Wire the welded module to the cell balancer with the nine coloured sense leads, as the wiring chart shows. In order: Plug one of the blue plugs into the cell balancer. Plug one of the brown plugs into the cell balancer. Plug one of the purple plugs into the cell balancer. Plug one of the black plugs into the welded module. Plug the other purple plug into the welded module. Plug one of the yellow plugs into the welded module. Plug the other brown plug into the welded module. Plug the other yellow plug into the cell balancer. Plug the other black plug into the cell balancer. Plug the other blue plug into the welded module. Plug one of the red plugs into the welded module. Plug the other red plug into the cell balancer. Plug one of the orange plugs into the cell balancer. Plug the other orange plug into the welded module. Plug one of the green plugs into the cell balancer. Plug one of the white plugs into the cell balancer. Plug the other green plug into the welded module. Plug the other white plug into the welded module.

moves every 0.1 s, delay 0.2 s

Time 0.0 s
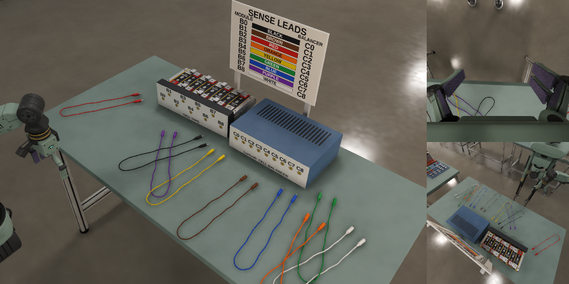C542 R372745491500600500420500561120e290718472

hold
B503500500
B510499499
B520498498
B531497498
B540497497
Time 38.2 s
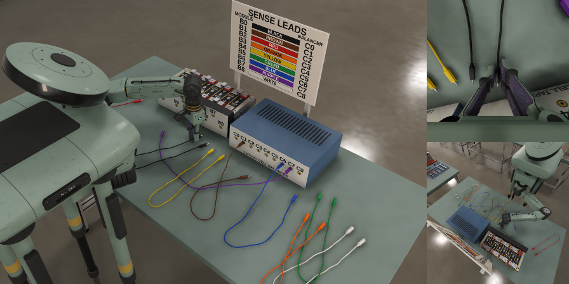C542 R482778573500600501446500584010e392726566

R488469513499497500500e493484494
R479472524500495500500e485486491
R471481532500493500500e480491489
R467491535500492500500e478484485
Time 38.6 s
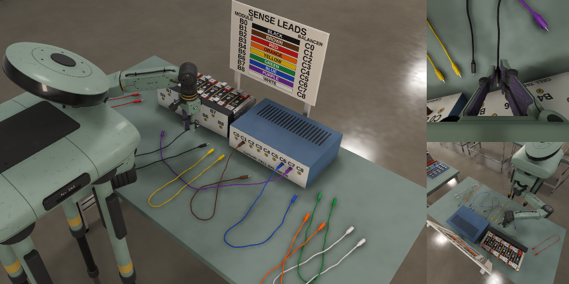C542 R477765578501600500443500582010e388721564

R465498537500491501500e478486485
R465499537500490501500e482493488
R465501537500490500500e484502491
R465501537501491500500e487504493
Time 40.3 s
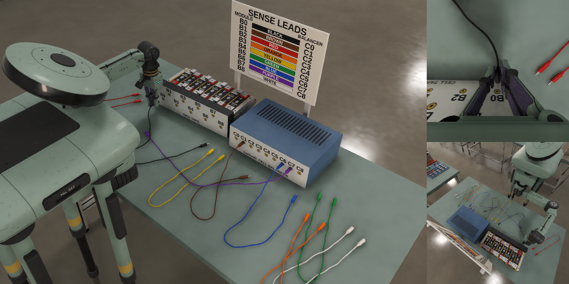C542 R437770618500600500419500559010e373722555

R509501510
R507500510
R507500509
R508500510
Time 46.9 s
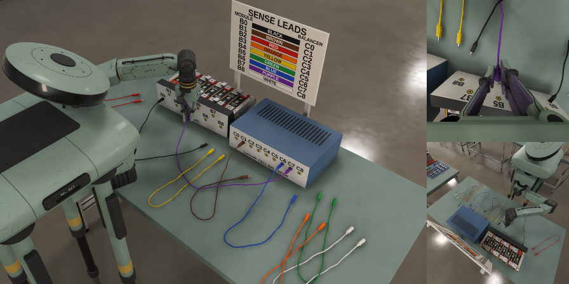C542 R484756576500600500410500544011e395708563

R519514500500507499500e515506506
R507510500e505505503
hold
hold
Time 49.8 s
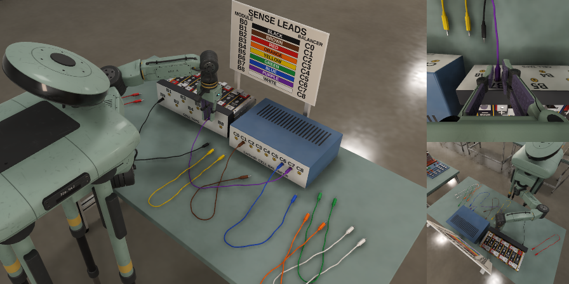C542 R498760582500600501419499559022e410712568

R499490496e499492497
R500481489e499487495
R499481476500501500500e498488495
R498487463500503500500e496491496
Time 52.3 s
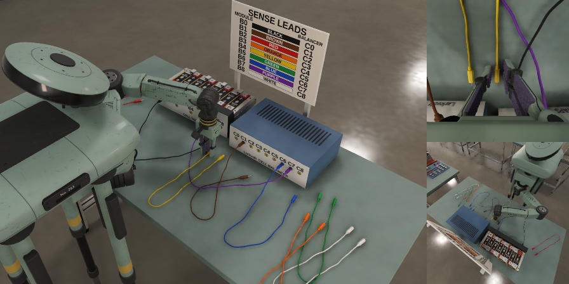C542 R498780552500600500423500563022e409717569

R500503499500500500490
R500502500500500500483
hold
hold
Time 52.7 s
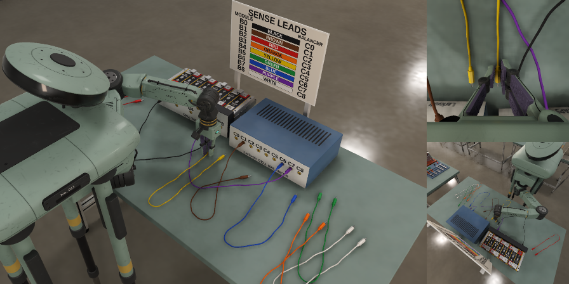C542 R498780552500600500423500563012e409717569

hold
hold
hold
hold
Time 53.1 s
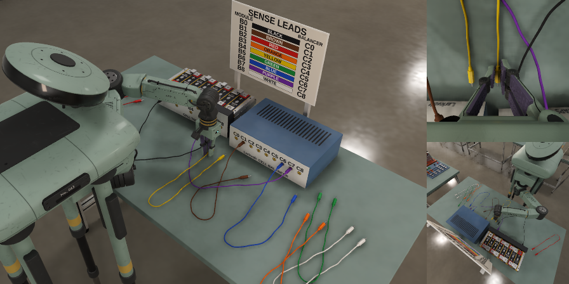C542 R498780552500600500422500563010e409717569

hold
hold
R496496496
R493488493
R495476495
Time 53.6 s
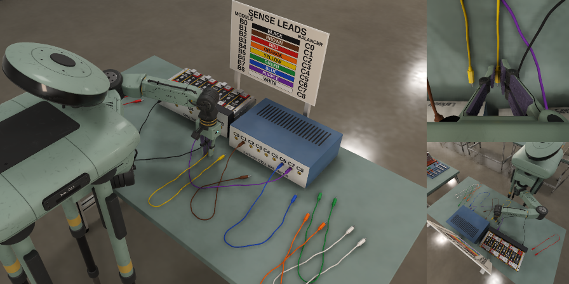C542 R497780552500600500422500563010e408717569

R498466499e498484495
R497457502e496480493
R490455507e490480491
R477465517500499501500e477489490
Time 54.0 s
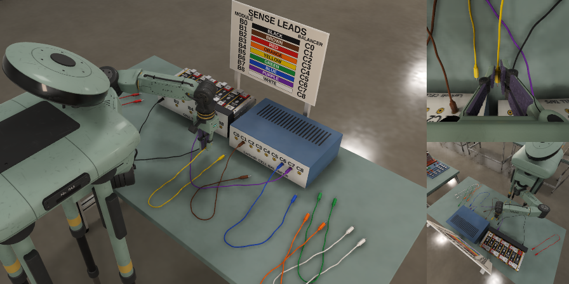C542 R495766551500600500423500563010e406710567

R467479528e466499490
R466492537499498500500e466509492
R470496544e471509493
R476498548500498501500
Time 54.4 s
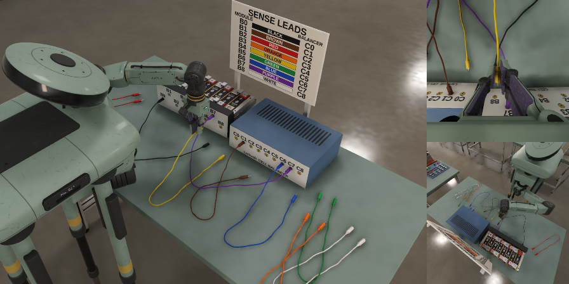C542 R485756559500600500422500562010e398708563

R481500549
R484505550501499500500
R486512550501499500500e496510501
R489523541501498500500e497512502
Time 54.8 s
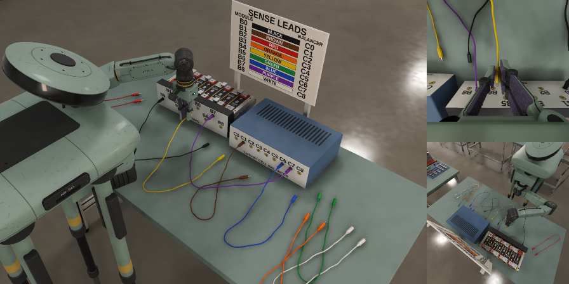C542 R474756582500600499420501560010e388714562

R493532529e497516503
R496532516e498515503
R498526506
R500514501
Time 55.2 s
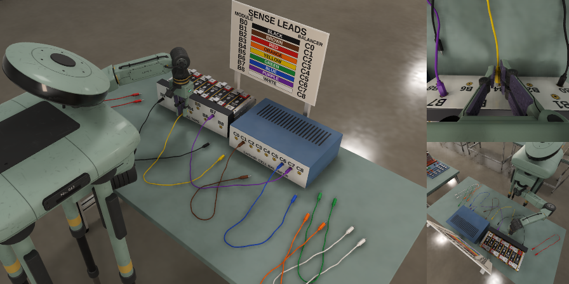C542 R470767595500600499419501559010e387720563

hold
hold
hold
R502500502500499501500
R505500504
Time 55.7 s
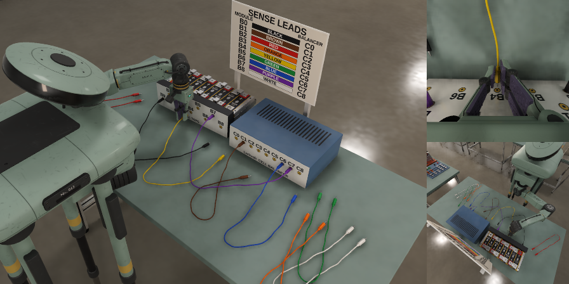C542 R470771595500600500419500559010e386722563

R507500507
R507500509501500500500
R508500510
R508500510
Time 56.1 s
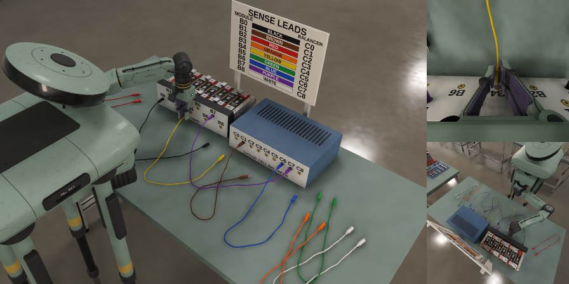C542 R472771598499600500419499558010e390722564

R506500507
hold
R501500501
R500500499
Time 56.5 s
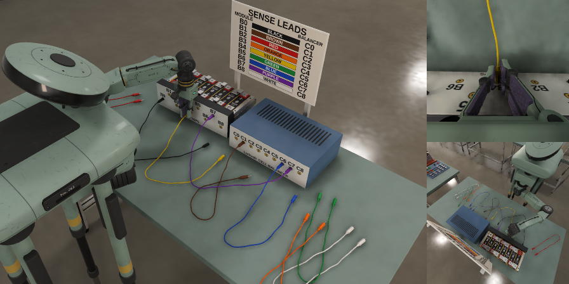C542 R474771600499600500419499558010e392722565

hold
R500500499
hold
hold
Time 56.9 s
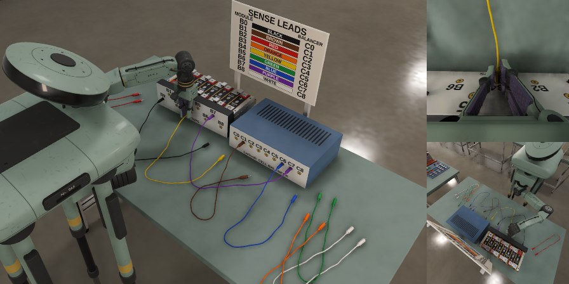C542 R474771600499600501419499558010e391722565

R500500499500500500515
R500500499500500500512
hold
hold
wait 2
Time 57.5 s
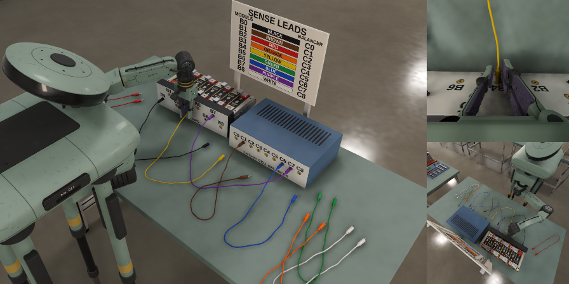C542 R474771599499600501419499558022e391722565

R500492499
R501479497e502487498
R506468490500503500500e506481498
R514463480500506500500e509480498
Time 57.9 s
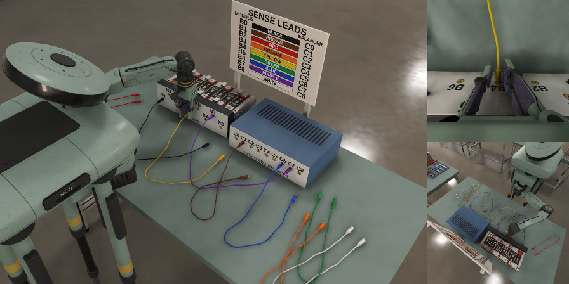C542 R474768599499600501418499558022e392720565

R521469470499509500500e514484500
R526481462499511500500e516489502
R528491458500511500500e518494504
R529498457500511500500e520496505
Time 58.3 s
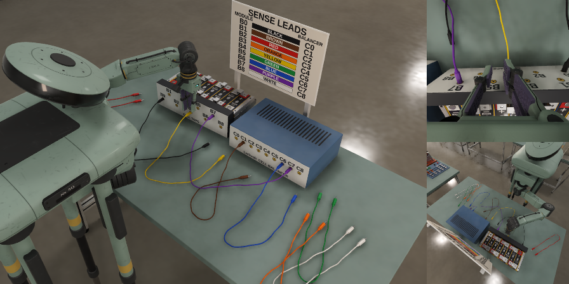C542 R481755589500600500425500566022e397713565

R529502456499512500500e523497505
R529502456499512500500e525498505
R529502456499511500500e528497504
R529501455499512500500e530497504
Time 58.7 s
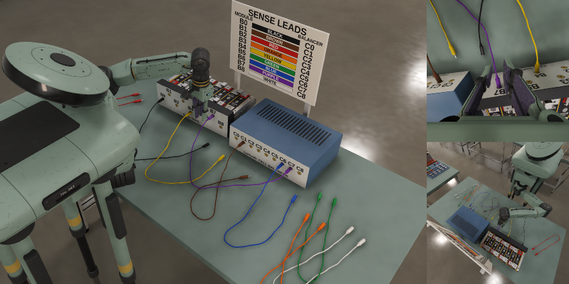C542 R492754573500600501436499577022e404711566

R529502455499512499500e533495502
R529502456499511499500
R529502455500511500500
R530502455500512500500
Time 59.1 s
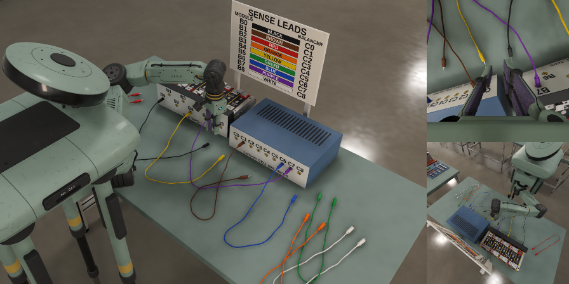C542 R506755552500600500452500588022e421709568

R528503457499512499500e540497495
R528506457499511499500e540497493
R527513459499510500500e540501493
R524521465499508500500
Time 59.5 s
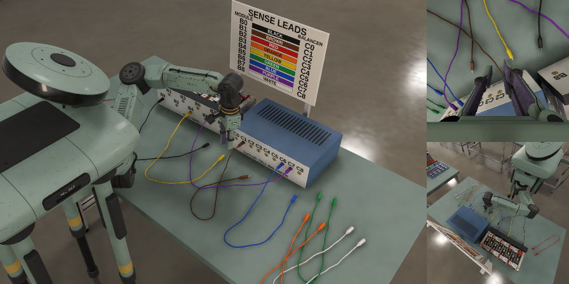C542 R518755535500600500466500594022e435708568

R517526476500505499500
R508524487500503499500
R502516495
R500507499
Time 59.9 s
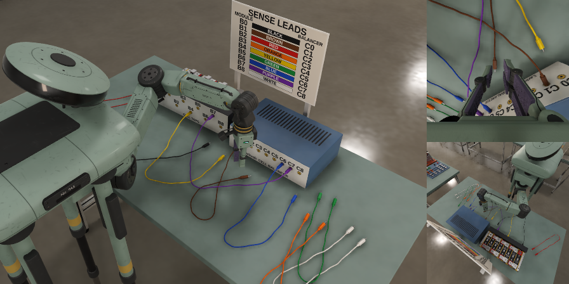C542 R529765520500600500478500597022e451711565

hold
hold
hold
R500516501500498500500
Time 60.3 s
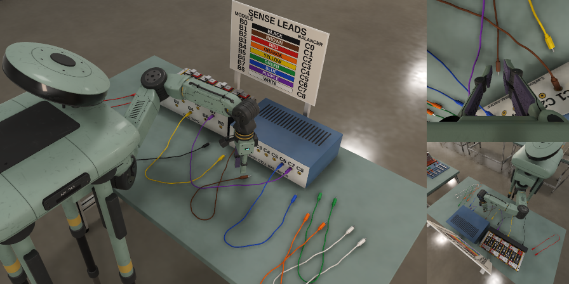C542 R529768519500600500478500598022e451712566

R500530501500497500500e500510503
R500532501
R500524500500499500500
R500513500
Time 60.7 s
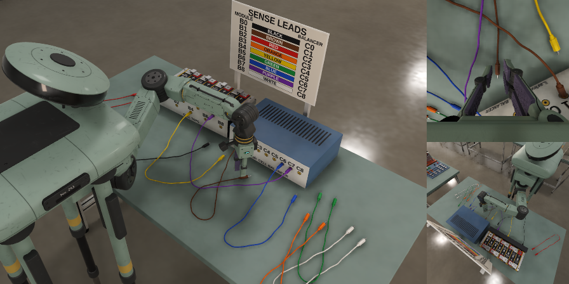C542 R529776520500600500476500597022e451716567

hold
hold
R500502500500500500478
hold
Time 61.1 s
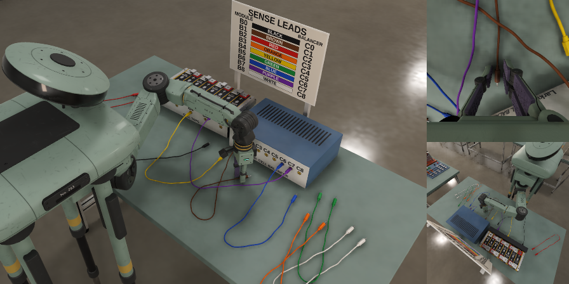C542 R529780519500600500475500597022e452717567

hold
hold
hold
hold
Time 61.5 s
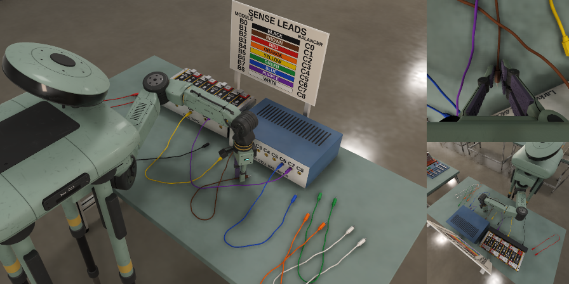C542 R529780520500600500475500597011e452717567

hold
hold
hold
hold
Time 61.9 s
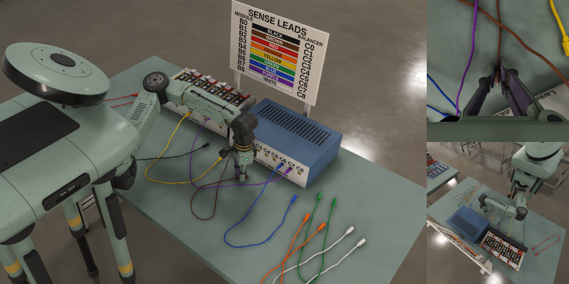C542 R529780520500600500475500597010e452717567

R495495499
R490487498
R491475499
R492468500e492483497
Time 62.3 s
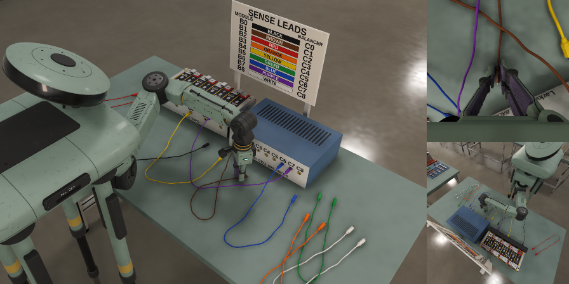C542 R527778519500600500475500597010e450716567

R481465502500499500500e481481499
R467468503500497500500e468483502
R455479505500494500500e457490505
R450491508500493501500e451497505
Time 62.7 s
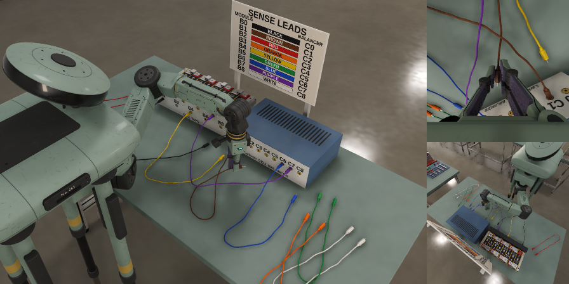C542 R518764520501600500473500596010e441709567

R449496514500492501500e445502504
R451496520499491501500e443506501
R453497525499491501500e441509498
R453498529500491501500e439512494
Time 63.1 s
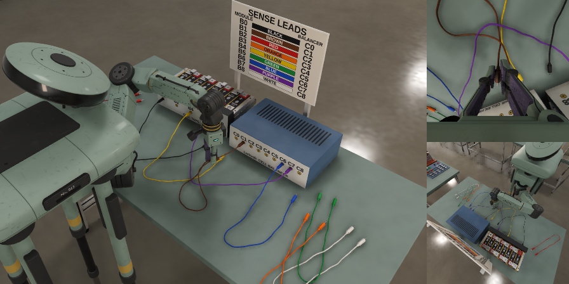C542 R499761524502600500464500593010e424709568

R455497532500491501500e441514490
R457496534500491501500e445512485
R459497536500491501500e448510481
R462498537500491501500e451499475
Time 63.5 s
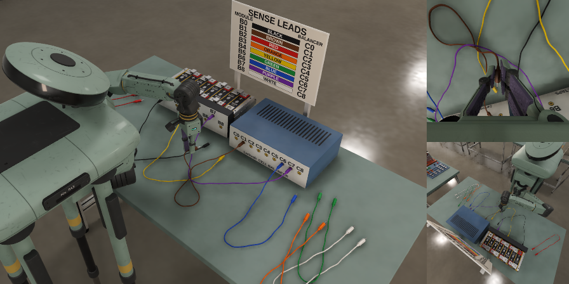C542 R477759538501600500450501587010e392715564

R465498540500491501500e457496474
R466497544500491501500e463499476
R469496546501491501500e470493476
R473495547501491500500e480491480
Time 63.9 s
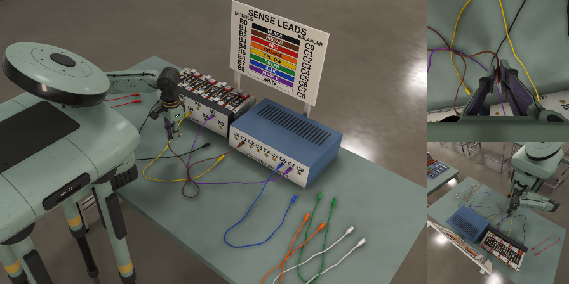C542 R461758554501600499439501579010e373716553

R476495549501490500500e488497488
R481497550501491500500e496502497
R487498553501491501500e503500503
R492497553501491501500e510498508
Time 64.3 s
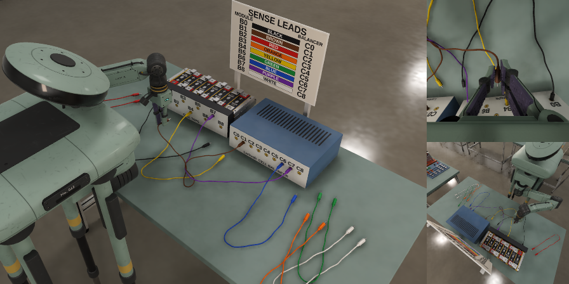C542 R451756575501600499428501570010e366714547

R495497555501491500500e515499512
R496499554501492500500e516501513
R497503551501494500500e518502514
R498508546502496500500
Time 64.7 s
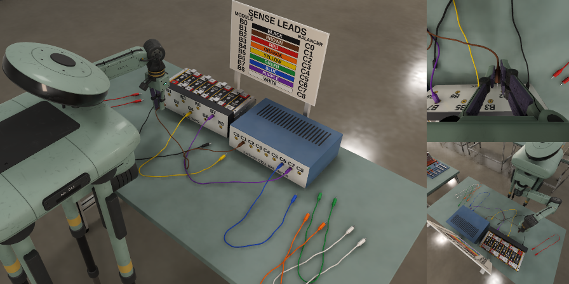C542 R447755595501600499421501561010e370714550

R499513532502498500500
R500516519
R501511508
R501504502
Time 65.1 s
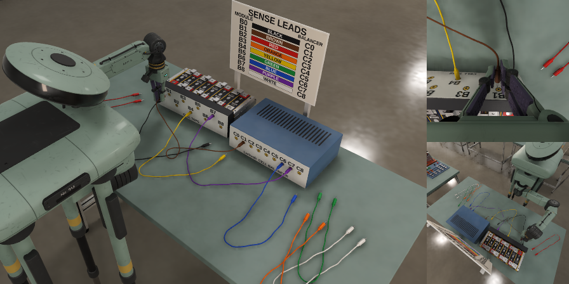C542 R446759612501600500418501557010e377717556

hold
hold
R503501503
R506501506
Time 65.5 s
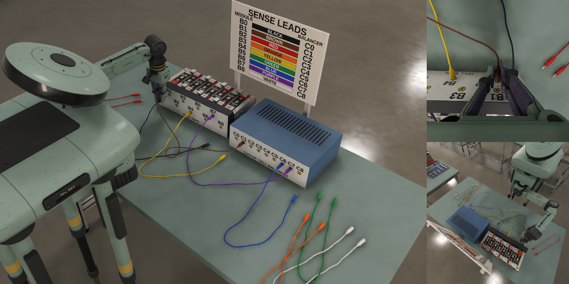C542 R446760613501600501418500557010e377718556

R508501508
R508500509
R508500509
R509500509e510497505
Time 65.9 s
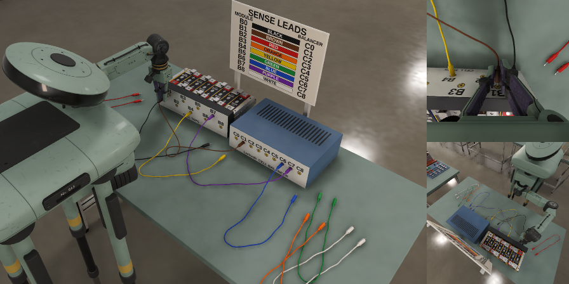C542 R448761616500600500418500557010e380718558

R507501507
hold
R502501501
R501501500
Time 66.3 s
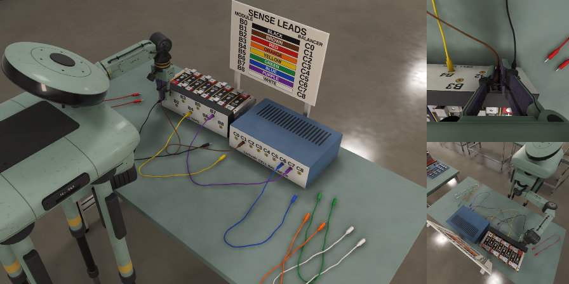C542 R450761618500600499418500557010e383717560

R501501499
hold
R501500500500500500500
hold
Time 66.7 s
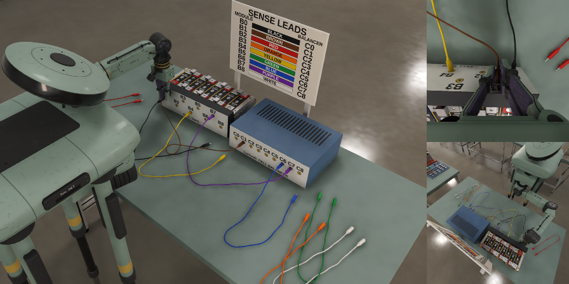C542 R450761618500600501418500557010e382717560

R501500500500500500515
R501501499500500499512
hold
hold
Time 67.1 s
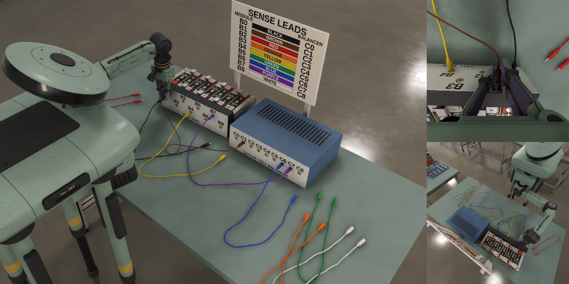C542 R450761618500600500418500557018e383718560

R500497500
R504487495
R509476488
R519476475500501500500e506484498
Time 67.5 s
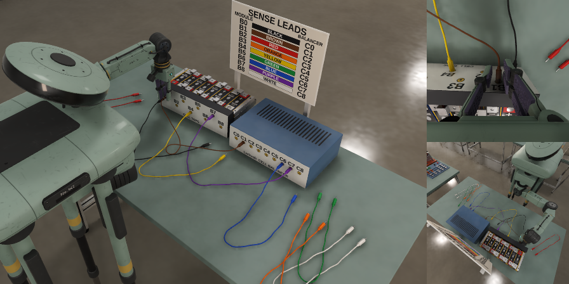C542 R451759617501600500417501556022e383717560

R528485464e506486498
R532494459500502501500e507491500
R533499458e509495503
R533502458499502500500e511496504
